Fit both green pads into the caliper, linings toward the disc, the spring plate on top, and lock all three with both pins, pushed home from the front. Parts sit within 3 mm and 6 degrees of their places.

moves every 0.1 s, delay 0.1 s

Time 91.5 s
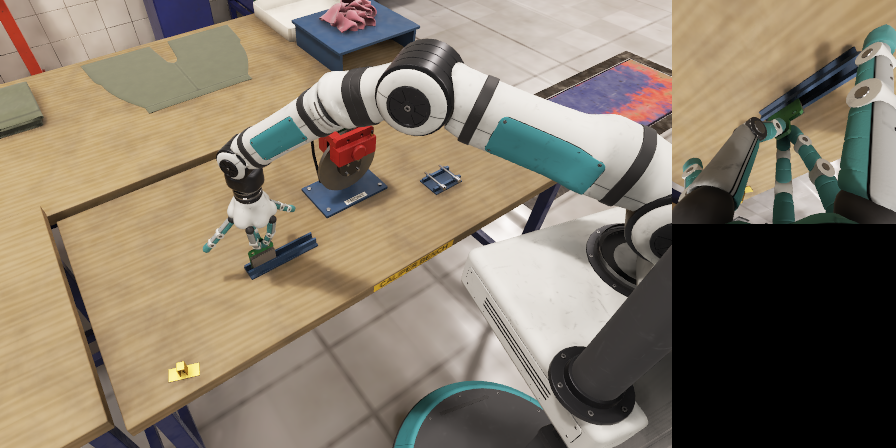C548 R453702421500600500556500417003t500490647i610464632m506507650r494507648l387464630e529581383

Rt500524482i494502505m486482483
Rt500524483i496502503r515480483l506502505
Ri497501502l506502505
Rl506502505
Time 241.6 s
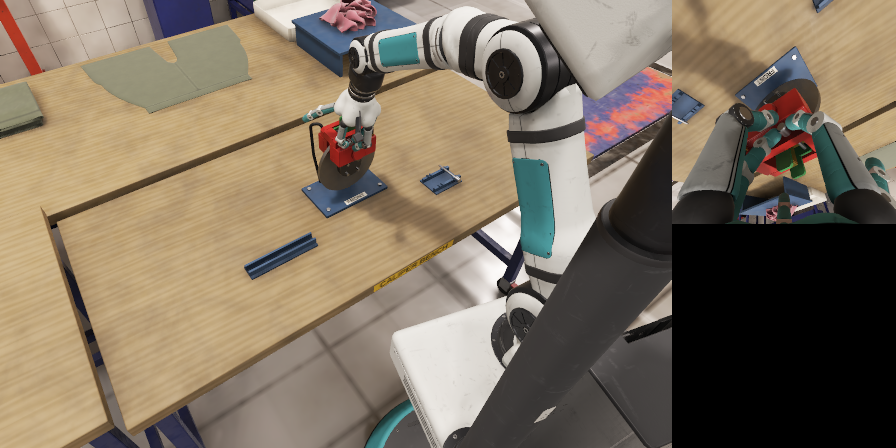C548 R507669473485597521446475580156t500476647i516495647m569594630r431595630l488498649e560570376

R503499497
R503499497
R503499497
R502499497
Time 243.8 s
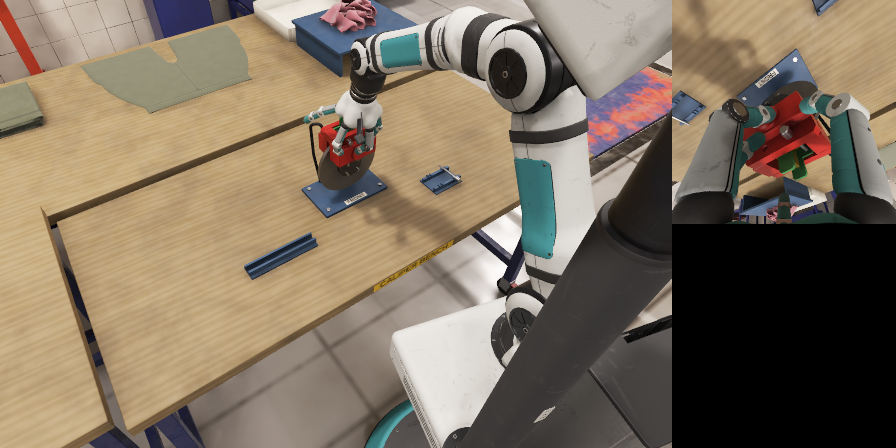C548 R508669471485597521446475580158t500470647i541486647m569594630r431595630l468490647e561569375

R522495472l492497500
R531495471
R539496478
R543499488
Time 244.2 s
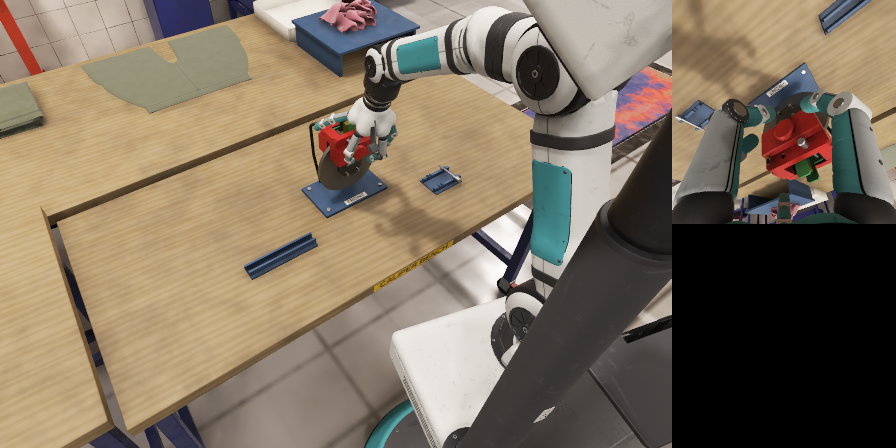C548 R517668461485597521446474580158t500470647i543486646m569594630r431595630l459487647e567564365

R545502501
R545504511
R544508517
R542512518500501500500
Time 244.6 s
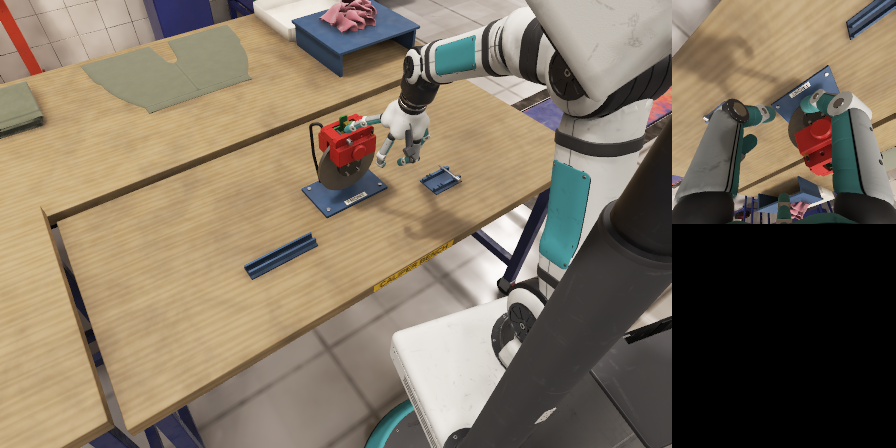C548 R535669461485597521446474580158t500470647i543486646m569594630r431595630l458486647e573562361

R540515519501501500500
R539518520
R538520521501500500500
R536521520
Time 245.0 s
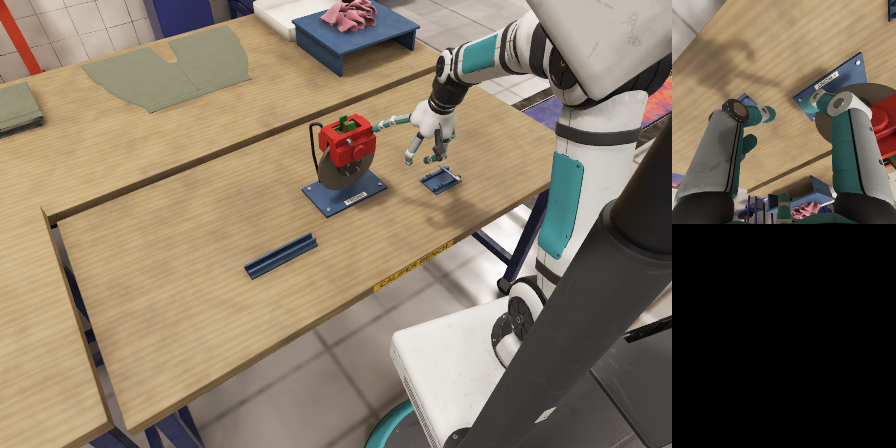C548 R552675469484596521447474580158t500470647i543486646m569594630r431595630l458486647e576564369

R535522520501500500500
R534523520
R533526519
R531528518
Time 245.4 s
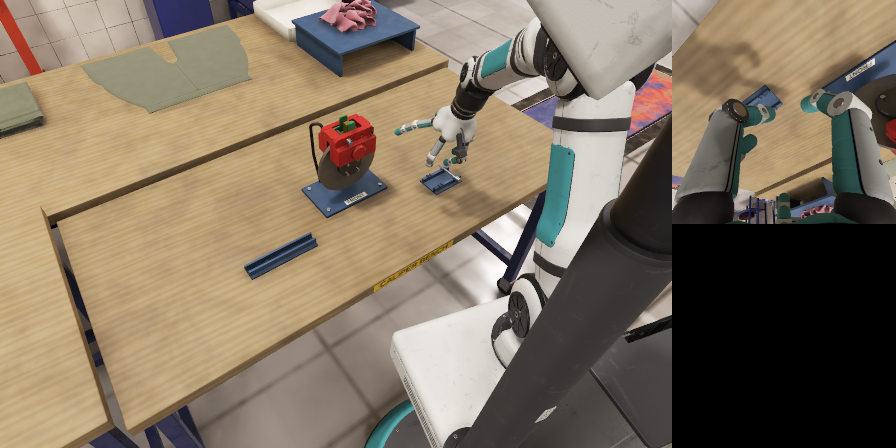C548 R567685478484596522447473580158t500470647i543486646m569594630r431595630l458486647e579569380

R528531517
R526534515
R523537513501500500500
R520537512
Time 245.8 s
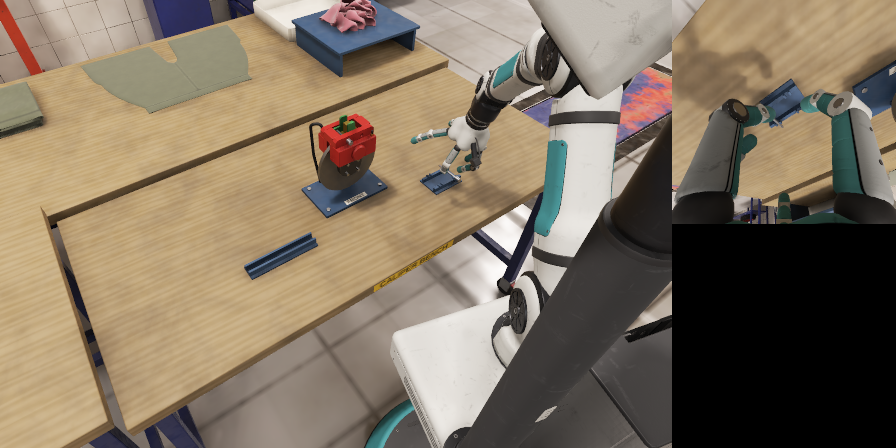C548 R579699486484596522447473580158t500470647i543486646m569594630r431595630l458486647e584576391

R514529509
R508519505
R504508501
hold
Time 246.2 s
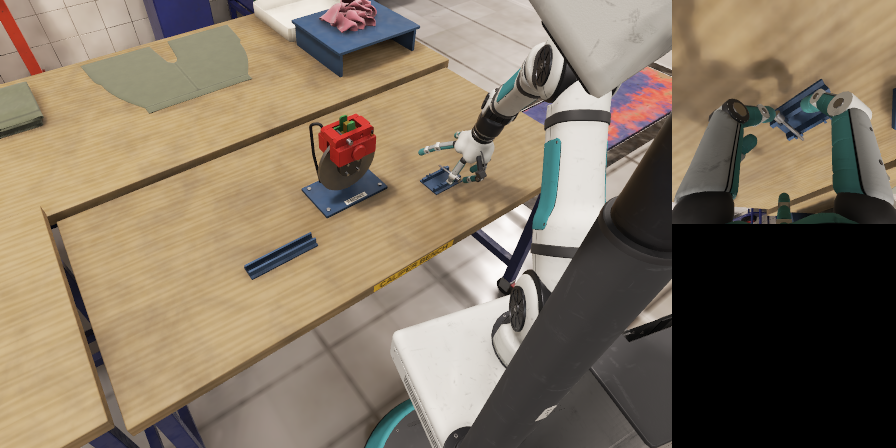C548 R585711490484596522447473580158t500470647i543486646m569594630r431595630l458486647e587584400

R500499499
hold
hold
hold
hold
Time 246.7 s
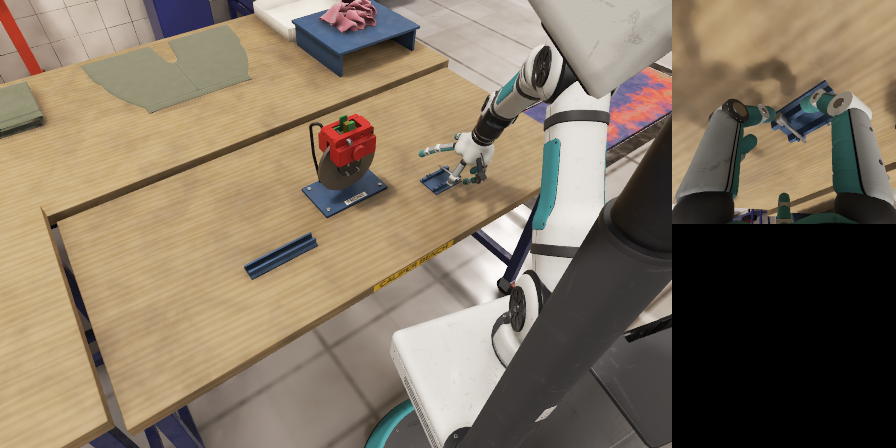C548 R585712490484596522447472580158t500470647i543486646m569594630r431595630l458486647e587585400

R499499499
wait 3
Ri494502502l506502502
hold
Ri494502501l506502501
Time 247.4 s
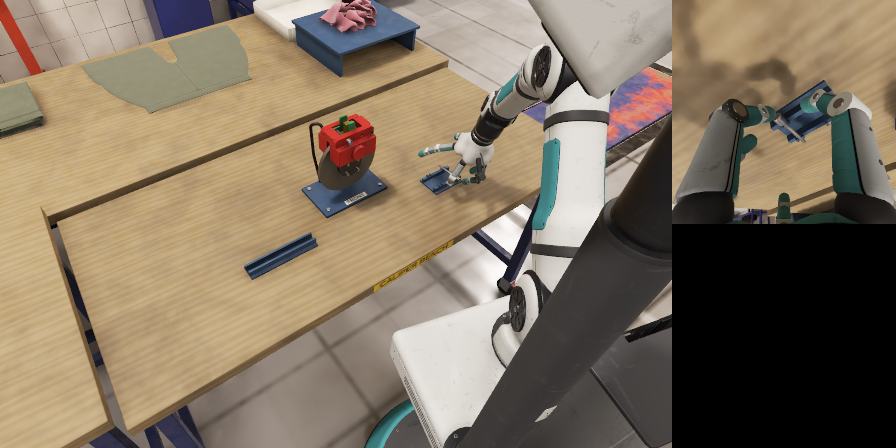C548 R585712490484596522447472580158t500470647i542486647m569594630r431595630l459486647e587584400

Ri491503500l509503499
Ri491503499l509503499
Ri491503499l509503499
Ri493502499l507502499
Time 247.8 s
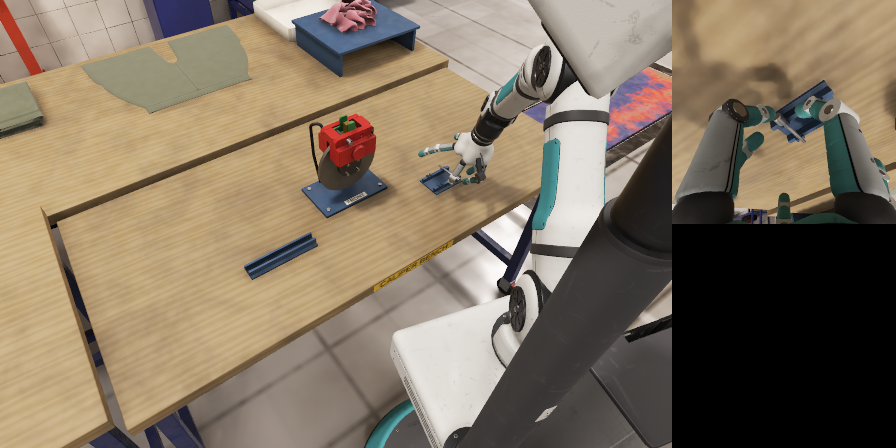C548 R585712490484596522447472580158t500470647i532489648m569594630r431595630l468490648e587584400

hold
hold
R501501499
R501503499
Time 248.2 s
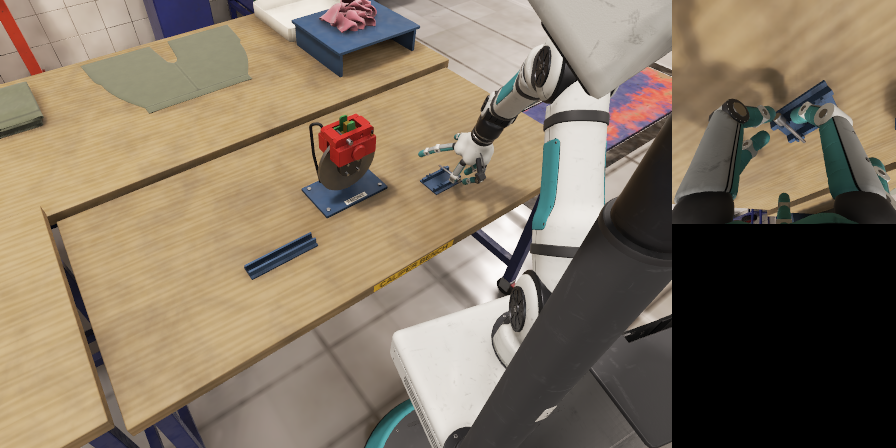C548 R585712490484596522447472580158t500470647i525491647m569594630r431595630l475491647e587584400

R501505499500501500500
R500506499
R500507498
R501507498
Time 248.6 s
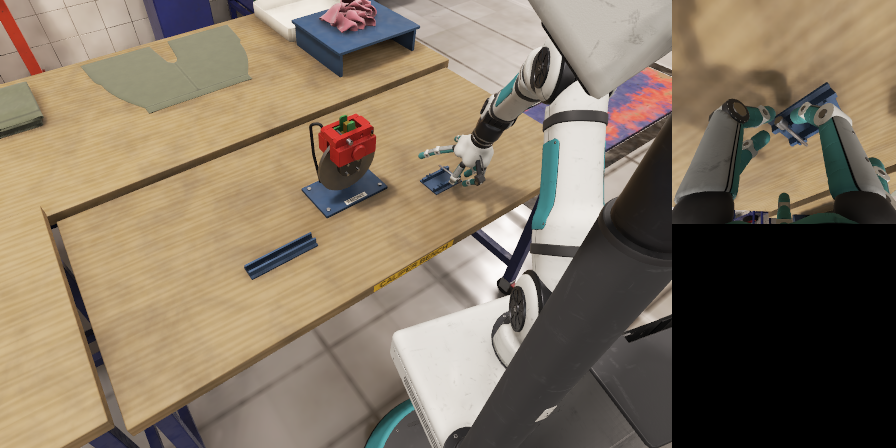C548 R585715490484596522447472580158t500470647i525491647m569594630r431595630l475492647e587586401

R501506499
R500503500
R500501499
hold
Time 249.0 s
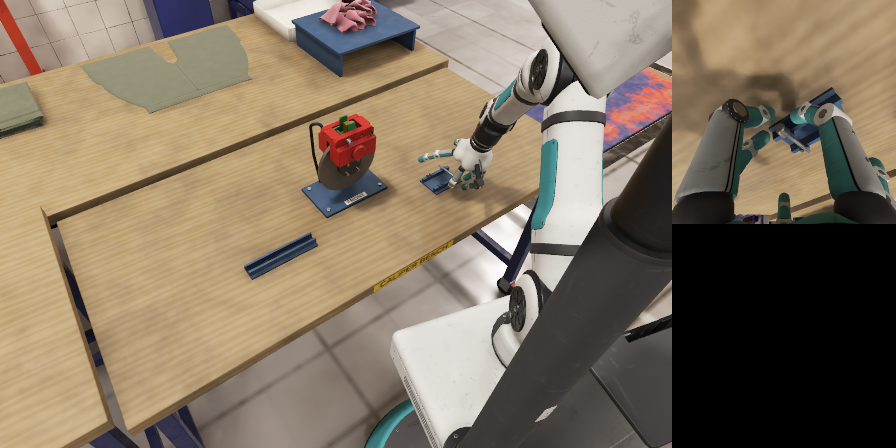C548 R585717490484596522447473580158t500470647i525491647m569594630r431595630l475492647e587587402

hold
hold
R500499500
hold
R500500499
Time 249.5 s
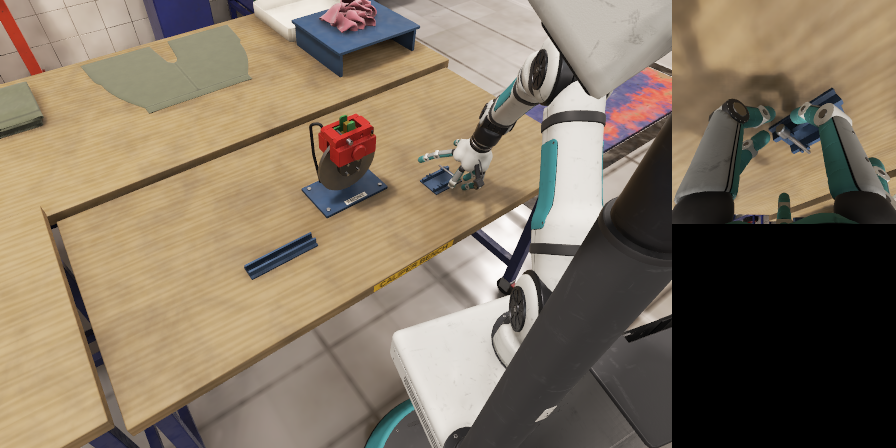C548 R585718490484596523447472580158t500470647i525491647m569594630r431595630l475492647e588587402

hold
R500500499
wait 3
Rt500506500i494502500l506502500
hold
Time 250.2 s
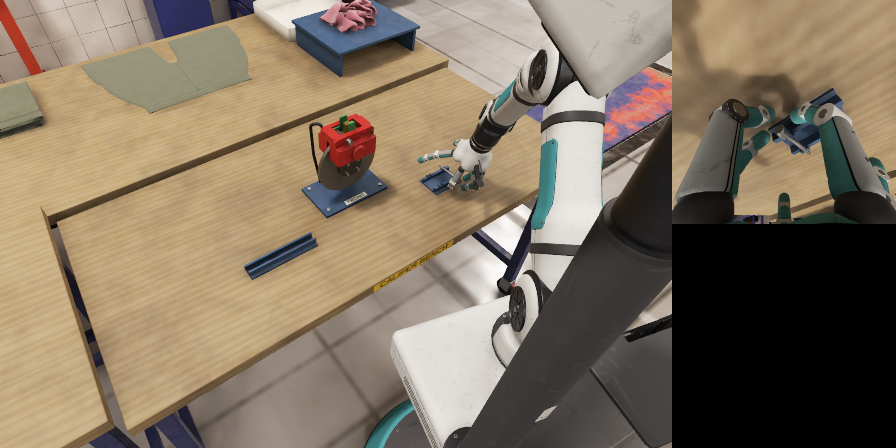C548 R585718490484596522447472580158t500470647i525491647m569594630r431595630l475492647e587587403

Ri494502500l506502500
Ri494502500l506502500
Ri494502500l506502500
Ri494502500l506502500
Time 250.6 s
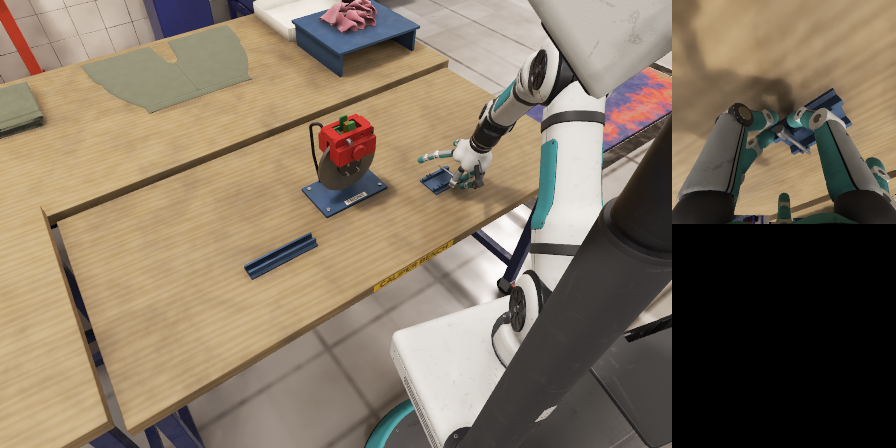C548 R585718490484596522447472580156t500475647i519494647m569594630r431595630l482494647e587587403

Ri494502500l506502500
Ri494502499l506502499
Ri494502499l506502499
Ri494502499l506502499
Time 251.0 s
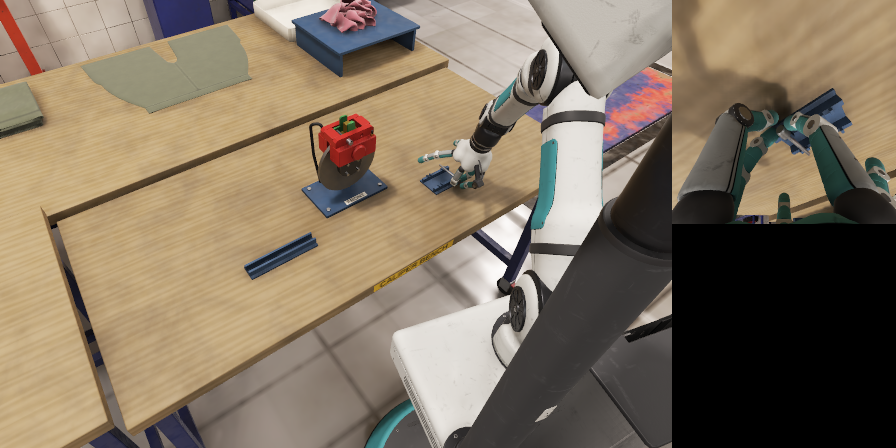C548 R585718490484596522447472580156t500475647i513496648m569594630r431595630l486495648e588587403

hold
Ri492502498l507502498
Rt500508500i489502495l508502497
Ri486502493
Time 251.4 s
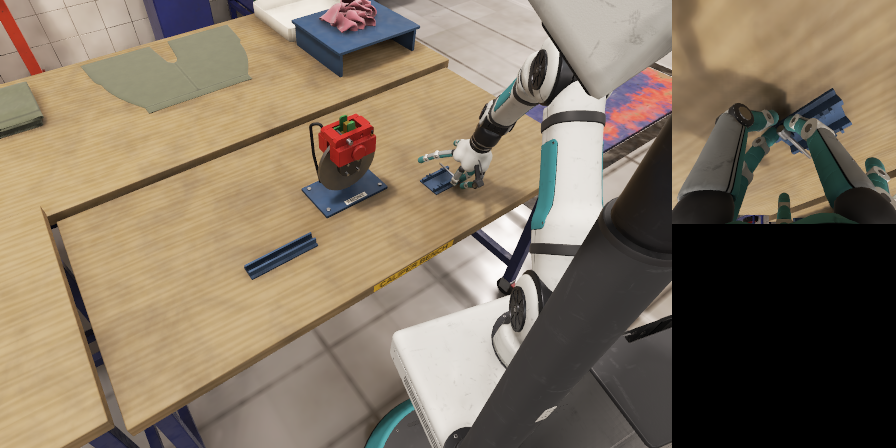C548 R585718490484596522447473580156t500475647i512497650m569594630r431595630l487496650e587587403

Ri488501494
Ri488500494
Ri489499494
Ri490499495
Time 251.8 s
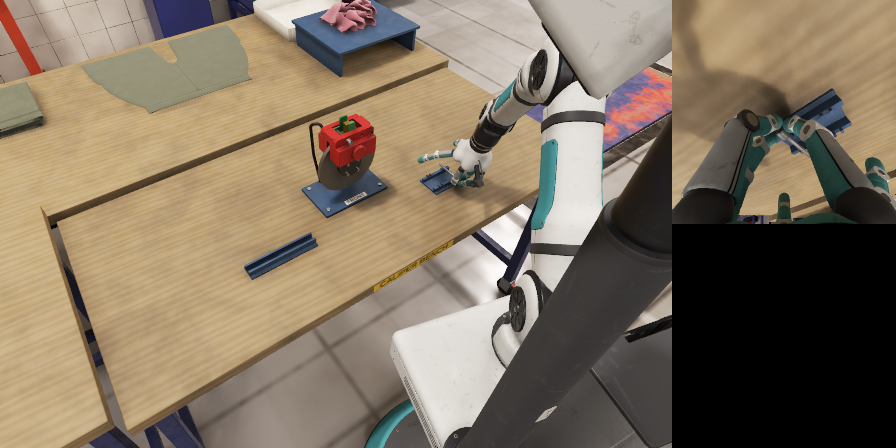C548 R585718490484596522447473580151t500483647i510497649m569594630r431595630l486497650e587587403

hold
hold
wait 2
R500496499
R501492499
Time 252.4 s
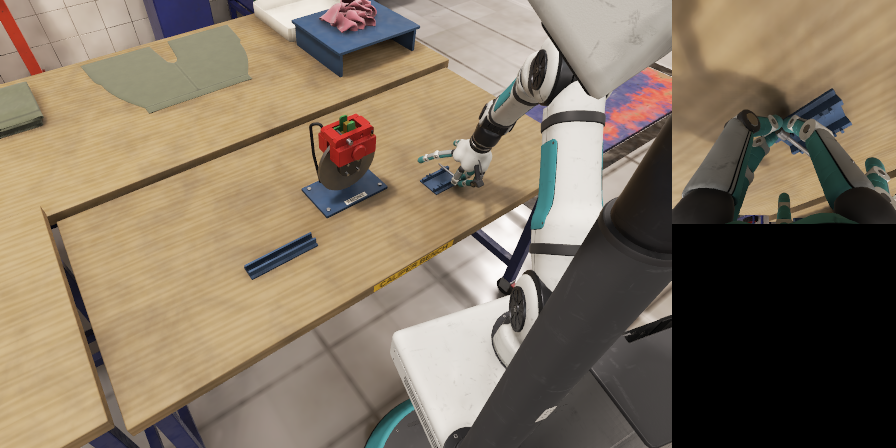C548 R585718490484596522447473580151t500483647i510496648m569594630r431595630l485497651e587587403

R501488498
R501487498
R500486497
R500486497
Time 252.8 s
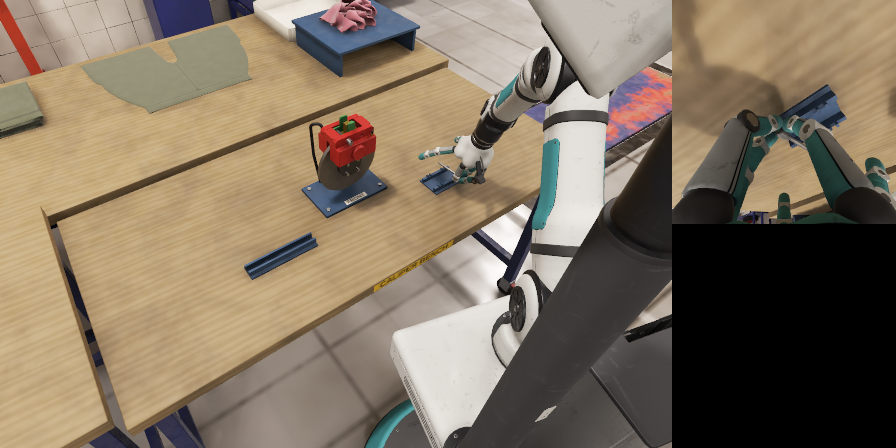C548 R585714490484596523447472580151t500483647i510496648m569594630r431595630l485497651e587585401

R500485497
R500487497
R500489497
R500493497
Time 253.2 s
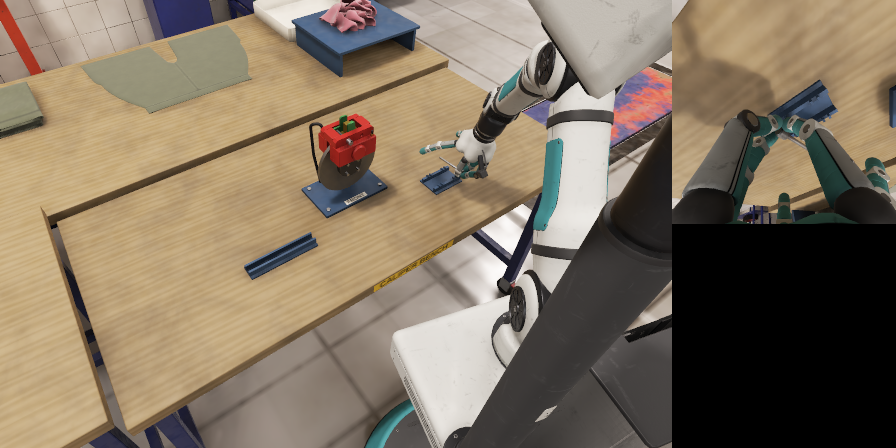C548 R585708489484596523447472580151t500483647i510496648m569594630r431595630l485497651e587582397

R500496498
hold
hold
R500490497501500501500
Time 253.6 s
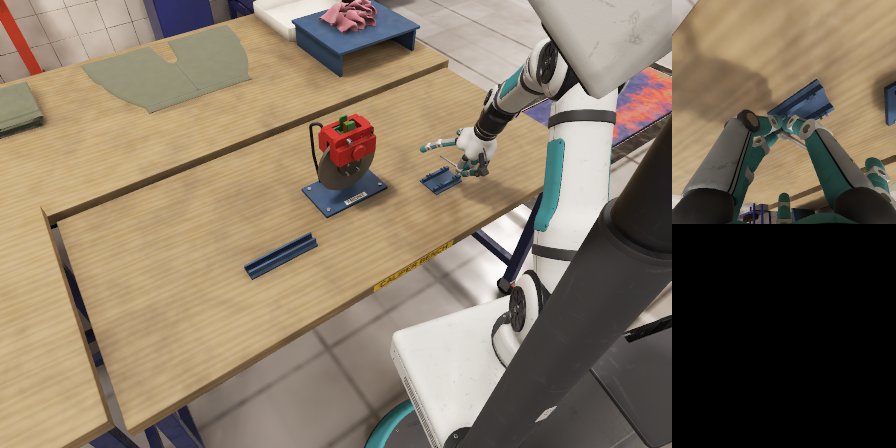C548 R585707488484596522447473580151t500483647i510496648m569594630r431595630l485497651e587581396

R499481494502501502500
R498473491504501502500
R496471489504501502500
R493469488504501502500
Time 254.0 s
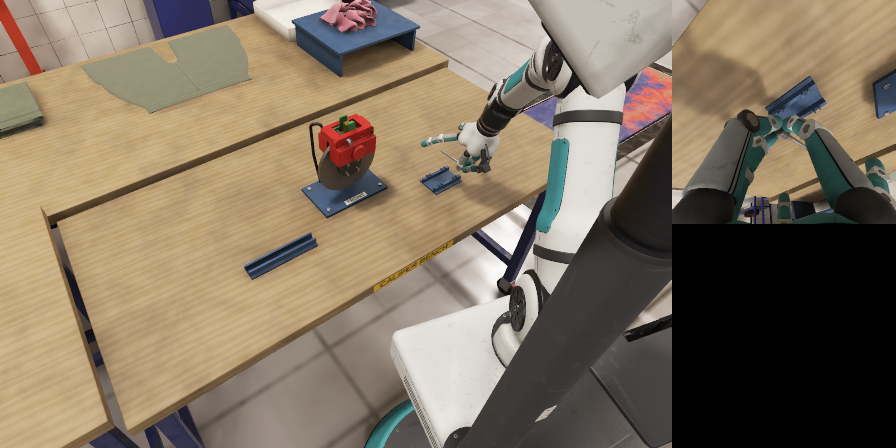C548 R584700486482595526449469580151t500483647i510496648m569594630r431595630l485497651e587576391

R491469487503501503500
R488469487502501502500
R486470486502501501500
R482473486501500501500
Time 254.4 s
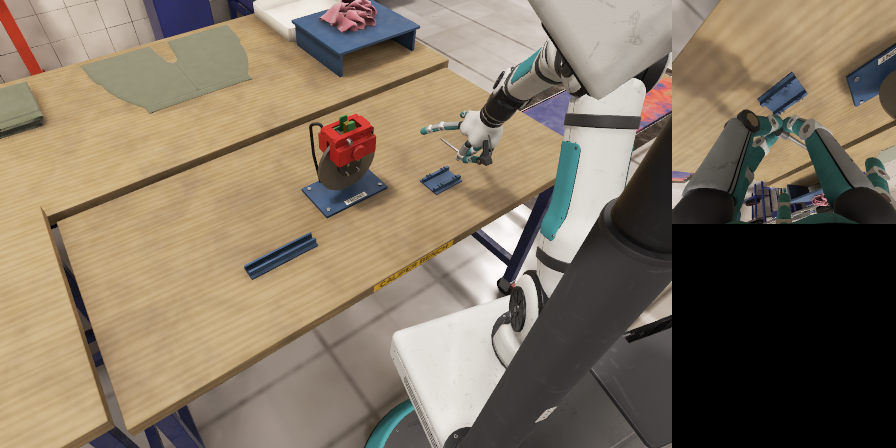C548 R581687481480593530451464579151t500483647i510496648m569594630r431595630l485497651e585569380

R480475486
R478478487
R475480487
R473482486
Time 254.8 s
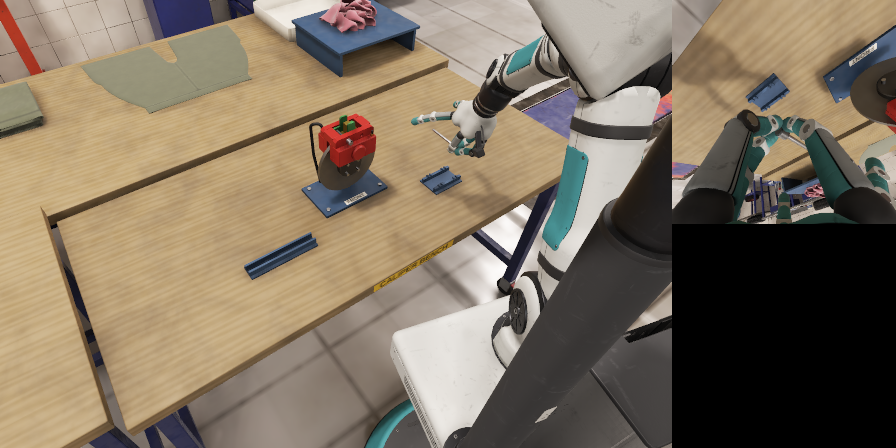C548 R572677476480593532451462579151t500483647i510496648m569594630r431595630l485497651e582564370

R473482486
R472484486
R472487486
R471489487
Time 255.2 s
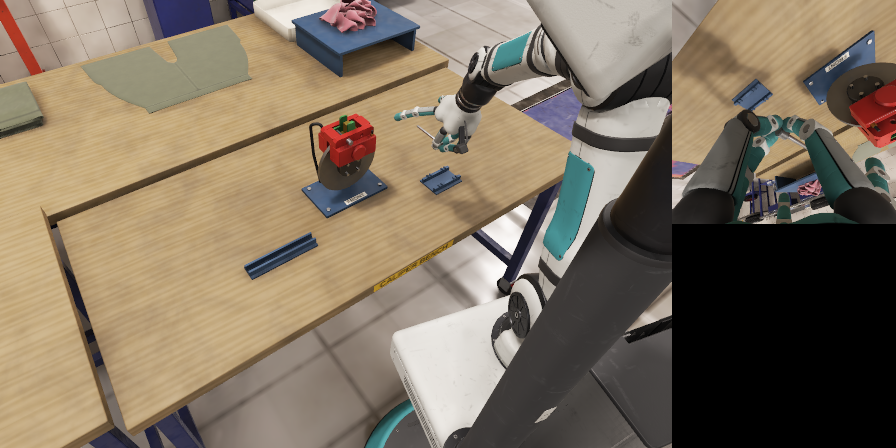C548 R560670470480593531451463579151t500483647i510496648m569594630r431595630l485497651e579561362

R470491487
R469494487
R469497487
R469500487
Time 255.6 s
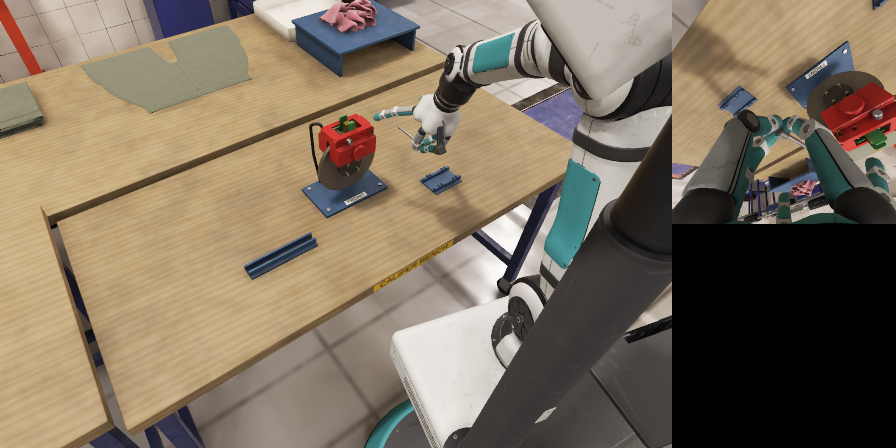C548 R547666465480593531451463579151t500483647i510496648m569594630r431595630l485497651e577560357

R469502488
R470503490
R471504494
R479504501
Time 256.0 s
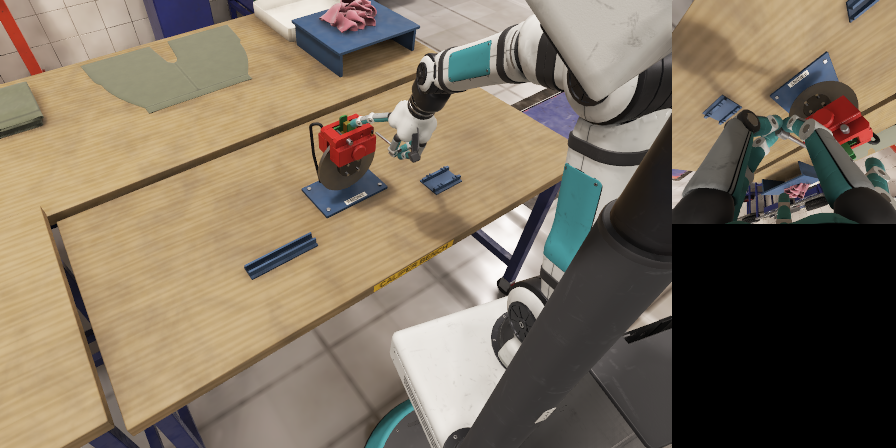C548 R533667460480593531451463579151t500483647i510496648m569594630r431595630l485497651e575560356

R487503505
R495501504
hold
hold
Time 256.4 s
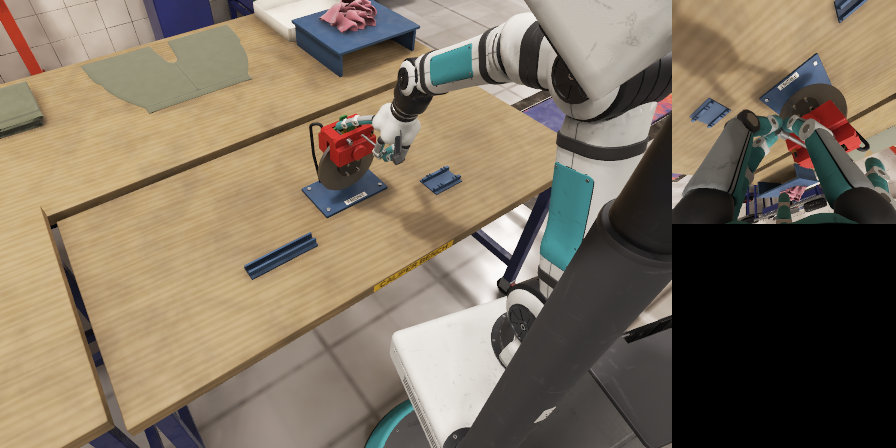C548 R526669461480593531451463579151t500483647i510496648m569594630r431595630l485497651e572561359

R502499499
hold
hold
R502499500
R503499500
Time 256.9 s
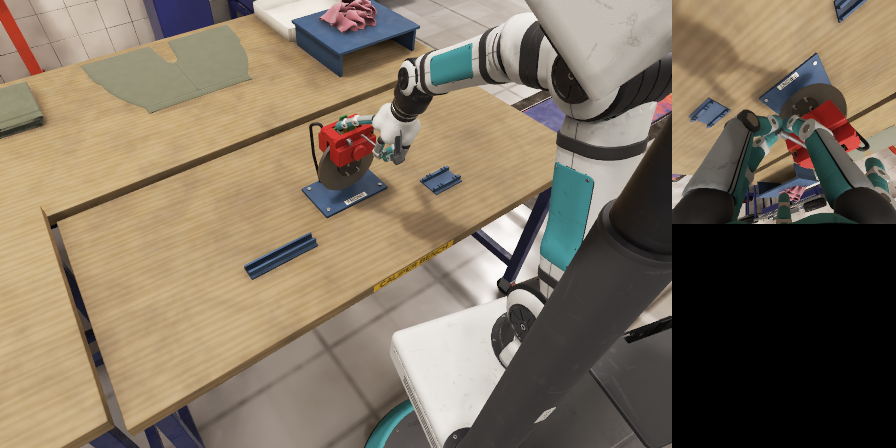C548 R526669461479593531451463579151t500483647i510496648m569594630r431595630l485497651e572561359

hold
hold
hold
R501499499500501500500
hold
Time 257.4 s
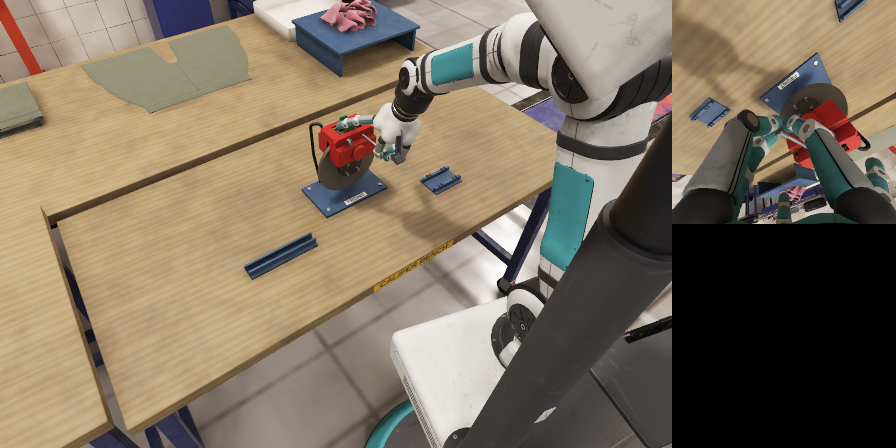C548 R527669461479593531451463579151t500483647i510496648m569594630r431595630l485497651e572561359

R501499500499502499500
R500499500498503499500
R500499500498503499500
R500499500499502499500
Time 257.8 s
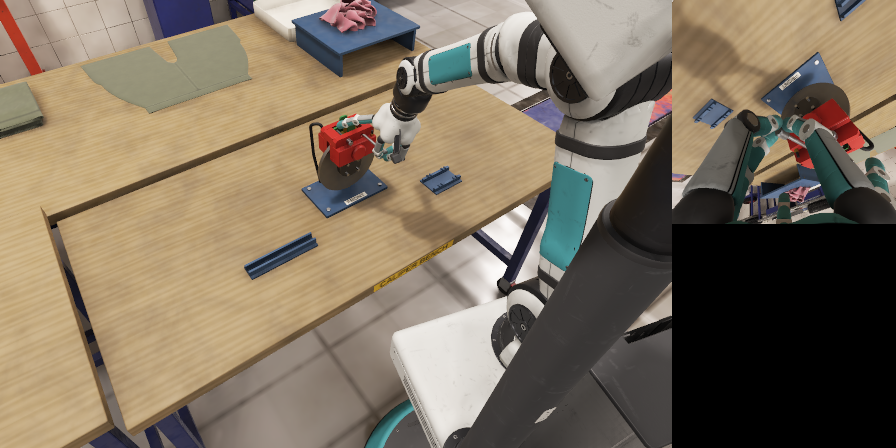C548 R527669462481593530453464581151t500483647i510496648m569594630r431595630l485497651e572561360

R500499500499502499500
R500500500498502499500
R501500500498503499500
R501499500499503499500
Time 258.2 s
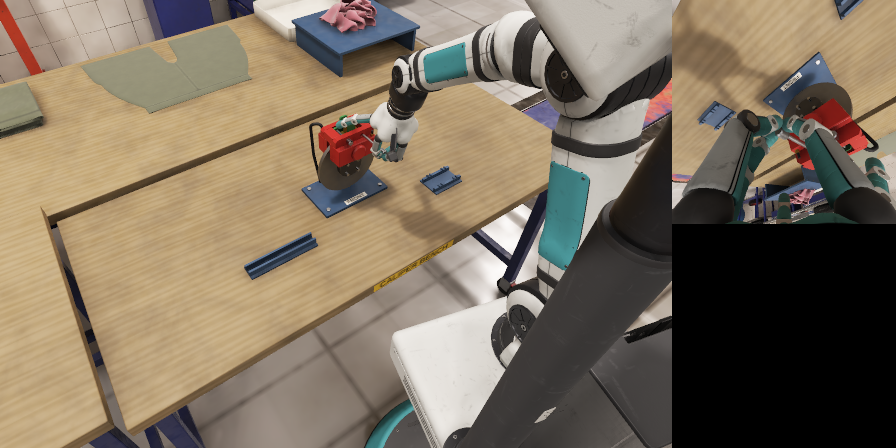C548 R526669462484594529455467583151t500483647i510496648m569594630r431595630l485497651e571562361

R501498499499502499500
R501499499
hold
R501499500
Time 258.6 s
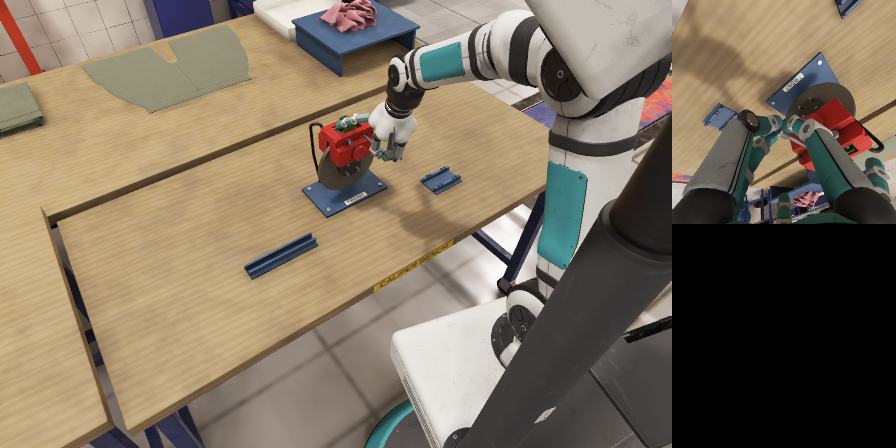C548 R526669462486595527457469585151t500483647i510496648m569594630r431595630l485497651e570562362

hold
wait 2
R500499500
hold
R500500500
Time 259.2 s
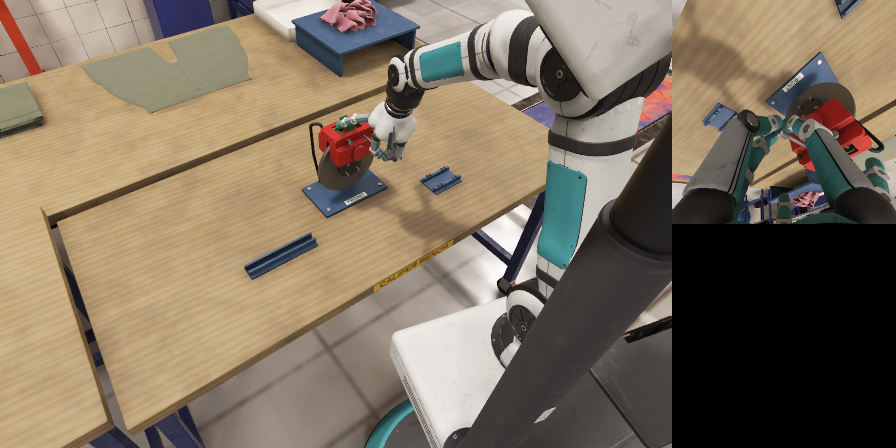C548 R526669462486595527457469585151t500483647i510496648m569594630r431595630l485497651e570562362

R500500500
R500499500
hold
R501499500
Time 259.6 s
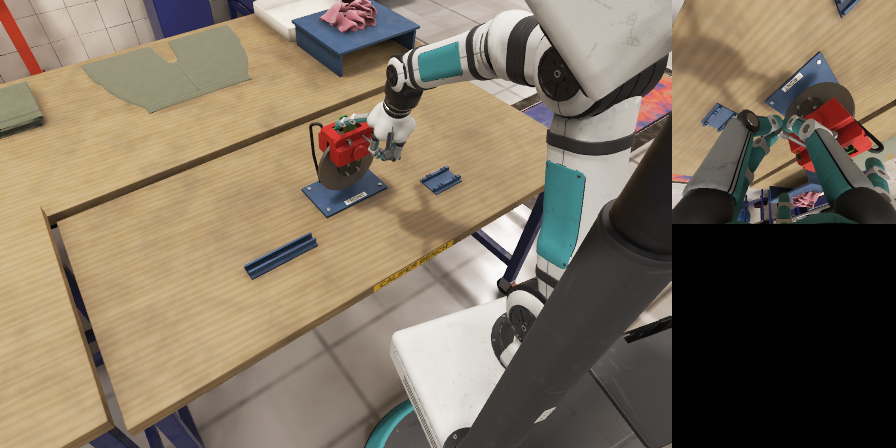C548 R525669462486595527457469585151t500483647i510496648m569594630r431595630l485497651e570562362

R501499500
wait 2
R501499500
hold
R500499501
hold
R500499501
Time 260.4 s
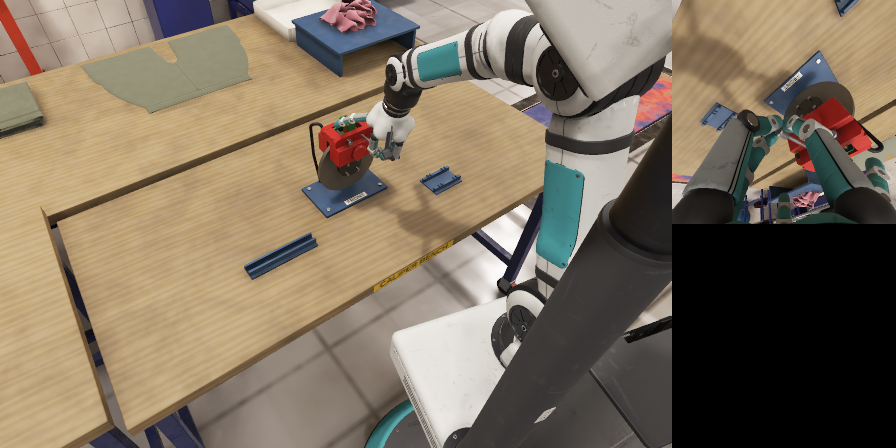C548 R525670463486595527457469585151t500483647i510496648m569594630r431595630l485497651e570562363

R500498501
R500498501
hold
R501499500
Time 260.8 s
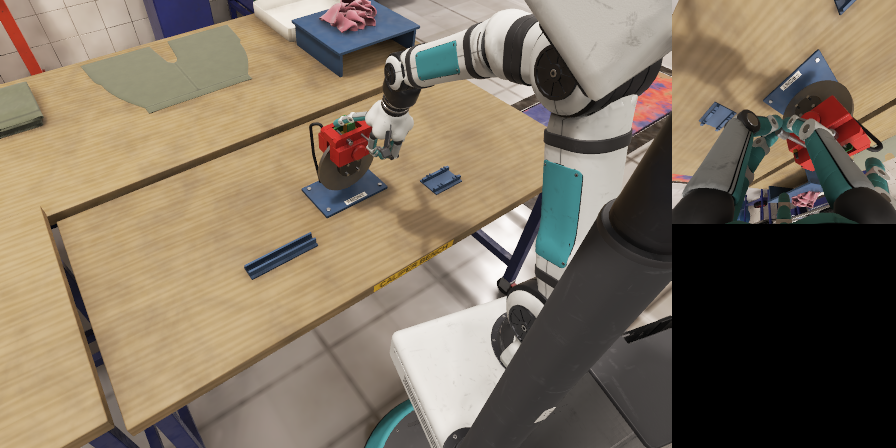C548 R525669464486595527457469585151t500483647i510496648m569594630r431595630l485497651e569563363

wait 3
R500499500
R500499501
R500500502
R500500502
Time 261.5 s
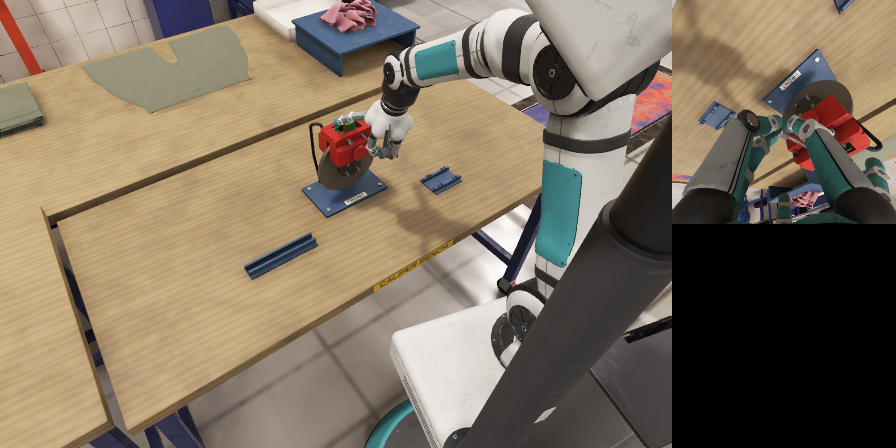C548 R524669464486595527457469585151t500483647i510496648m569594630r431595630l485497651e569563364

R499499502
R499499502
R499499502
R499499502
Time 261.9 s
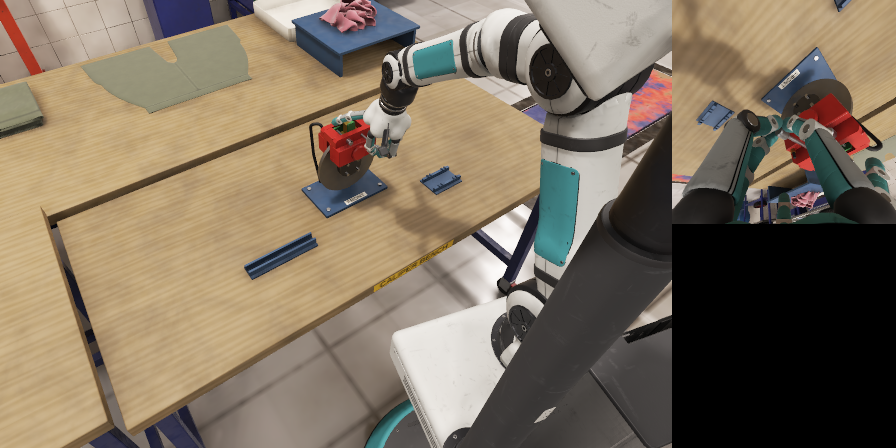C548 R523670465486595527457469585151t500483647i510496648m569594630r431595630l485497651e569563365

R499499503
R500499503
R500499502
R499499502
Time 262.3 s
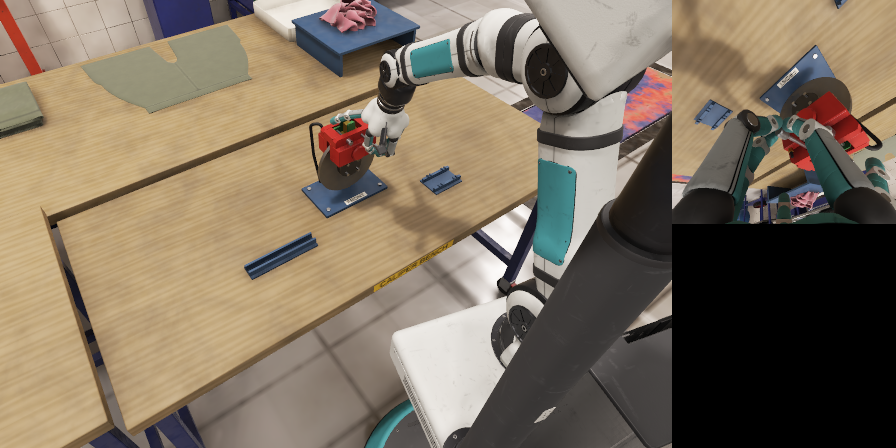C548 R523670467486595527457469585151t500483647i510496648m569594630r431595630l485497651e568564366

R499499502
R500499502
R500499501
hold
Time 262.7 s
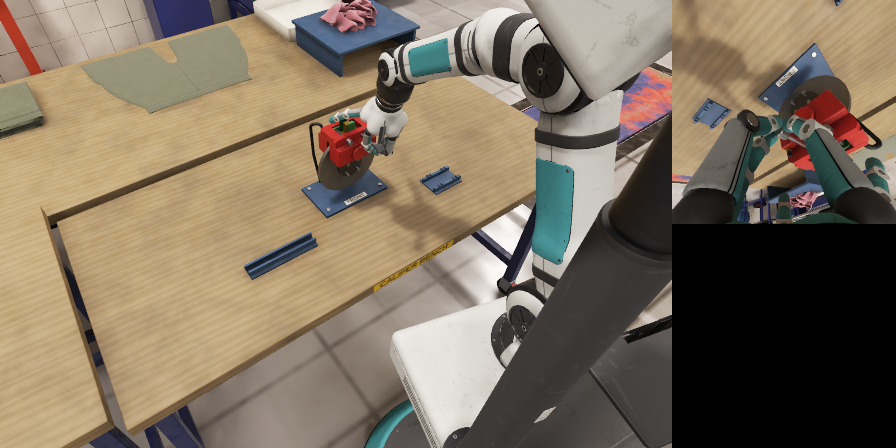C548 R522670468486595527457469585151t500483647i510496648m569594630r431595630l485497651e567564367

R501498500
hold
hold
hold
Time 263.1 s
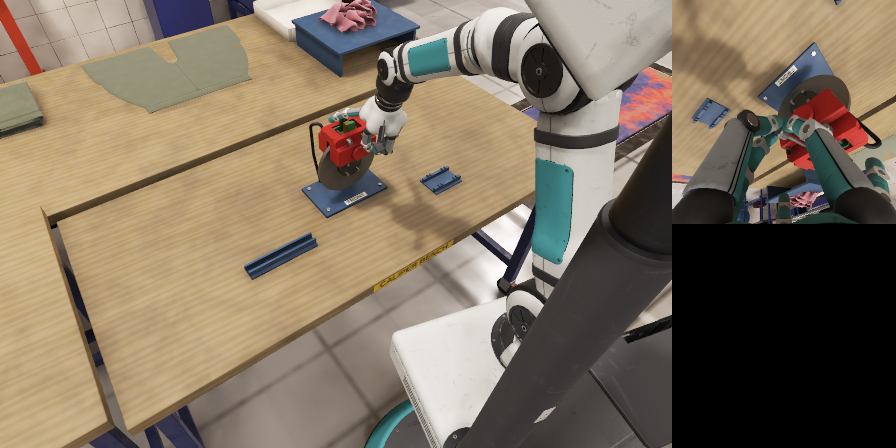C548 R522669468486595527457469585151t500483647i510496648m569594630r431595630l485497651e567564367

R501499500
R500499501
R499499502
R499499503
R499499503
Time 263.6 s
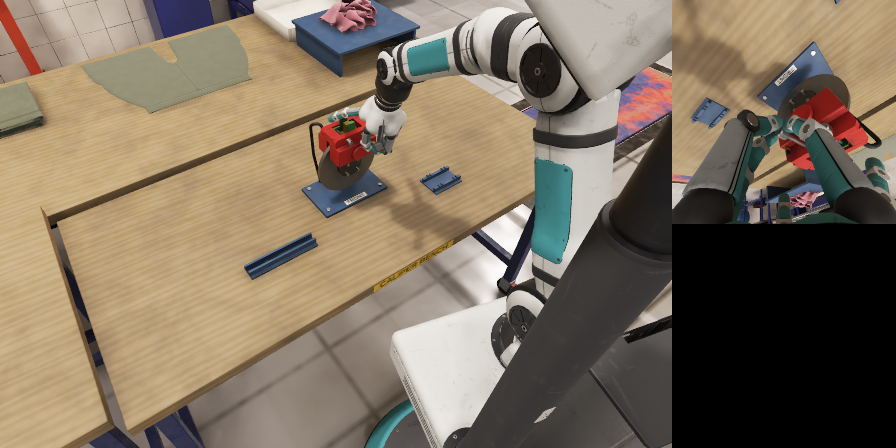C548 R521670469486595527457469585151t500483647i510496648m569594630r431595630l485497651e567564368

R499499503
R499499503
R499499504i498504498
R498499504t500502499i499506497
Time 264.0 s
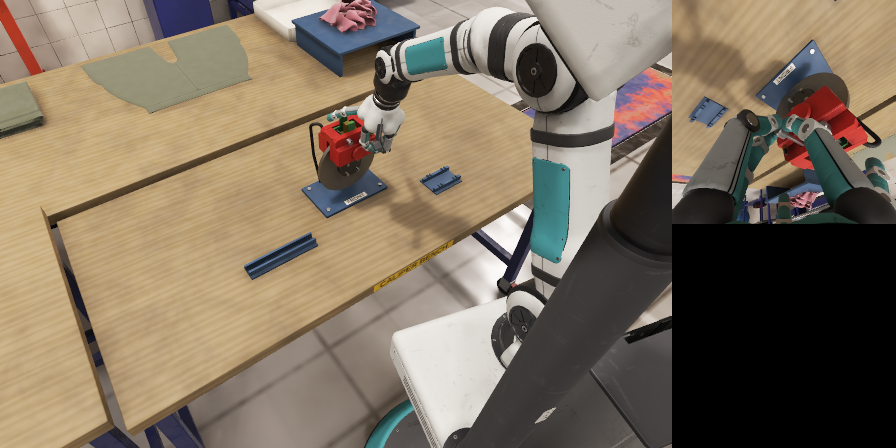C548 R521670470486595527457469585151t500483647i509494648m569594630r431595630l485495651e566565369

R498499504t500503499i499508497
R498498503t500504498i496508496
R498498504i492506494
R498498504t500506498i488503494
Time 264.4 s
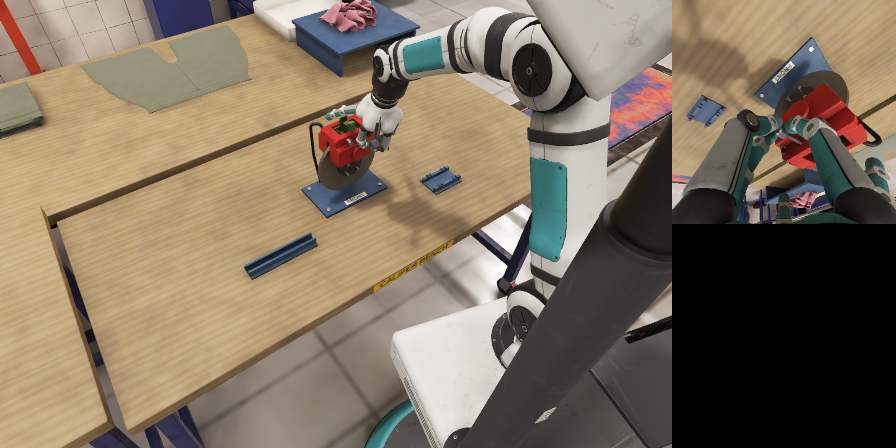C548 R520670471486595527457470585151t500483647i512500647m569594630r431595630l486495651e566566371

R497498505
R497498506
R497498507t500502499i497496499
R497498507t500504498i495494499
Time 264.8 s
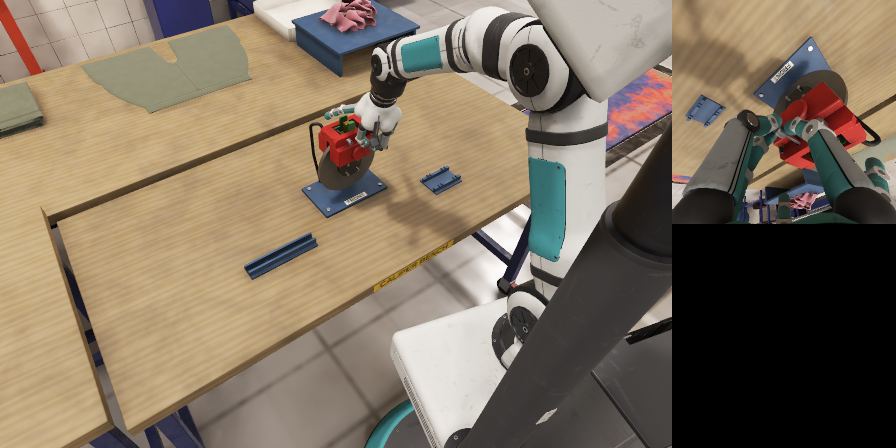C548 R519670472487595527457470585152t500482648i510500647m569594630r431595630l485494651e565566372

R497499506t500505496i492493497
R497499505t500510494i489494496
Rt500514492i487497494
Rt500518492i487500493
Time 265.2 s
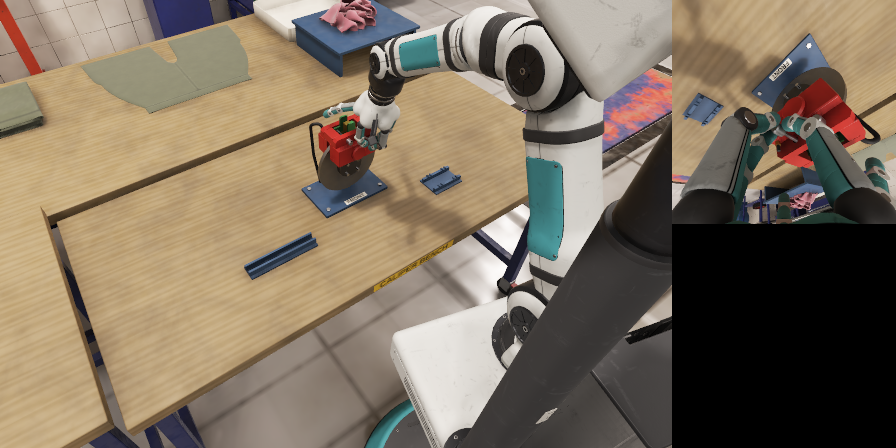C548 R518670474487595527457470585153t500479648i510494648m569594630r431595630l485494651e565567373

hold
hold
hold
Rt500500501i506498501l494498501
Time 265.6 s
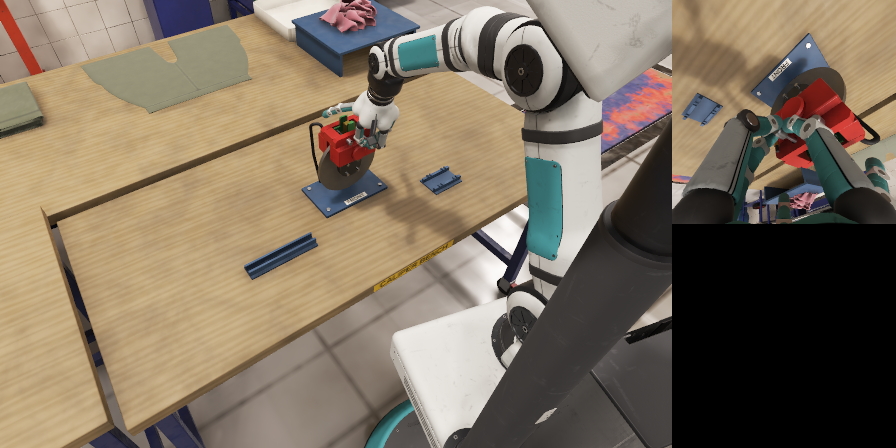C548 R518670474486595527457470585151t500484646i509496648m569594630r431595630l485498651e564567373

hold
Rt500501500i506498501l494497500
Rt500504498i506499500l494497500
Rt500508496i506499500l494497500
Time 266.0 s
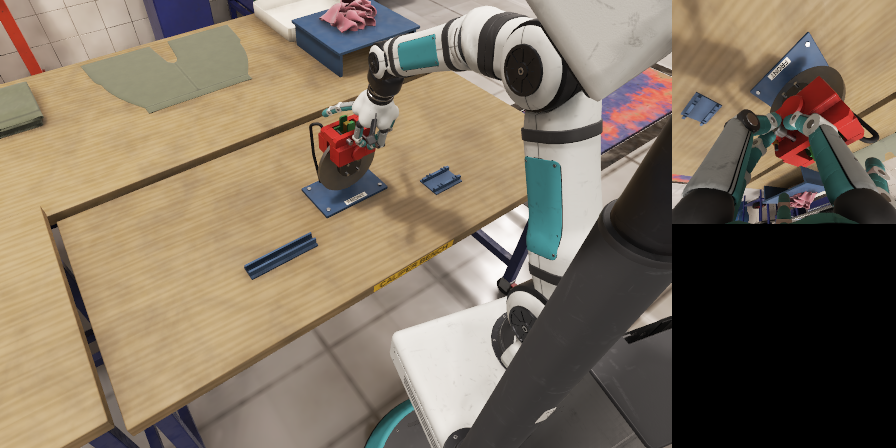C548 R518669474486595527457470585153t500481649i514494648m569594630r431595630l480496651e564567373

Rt500510494i506498500l494498500
Rt500512492i508497501l493498500
Rt500513492i509497502l492497501
Rt500513493i509497502l490497501
